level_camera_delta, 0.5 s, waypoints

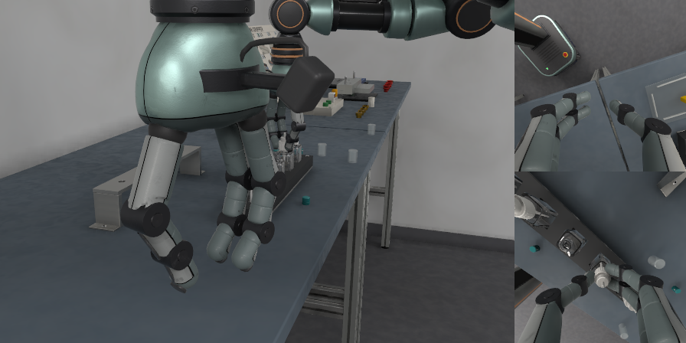R 55 236 1008, 0 100 1, -46 -1 89, 12, tips 0 -14 145, 12 15 146, -12 15 146. L -31 151 325, 0 100 0, -64 0 -77, 26, tips 0 22 146, 12 -21 146, -12 -21 147. Base. Camera 1164, 0 28 96, 100 0 0

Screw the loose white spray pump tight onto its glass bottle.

R497500500500634500488t500517493i500487495m500486495 L500500500500500500501t500501500i500500500m500499500 B500500500
